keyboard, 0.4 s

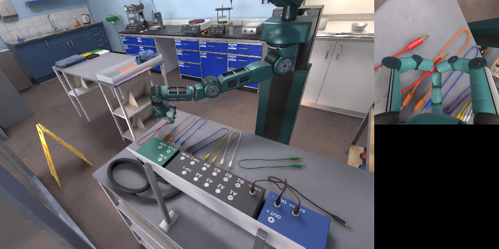R -161 632 901, 42 86 30, 88 -30 -36, 9, tips 0 -15 137, 8 5 134, -12 7 137. Base. Camera 1503, -7 60 79, 99 12 0

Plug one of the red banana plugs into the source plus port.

> d1 r38 x9
